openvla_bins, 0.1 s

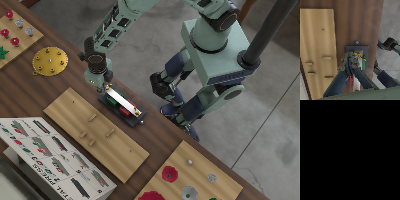R -194 -38 1206, -6 43 90, 41 -81 42, 0. Base. Camera 1909, 6 -44 -90

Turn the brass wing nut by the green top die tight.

130 118 132 129 124 117 0 128 128 128
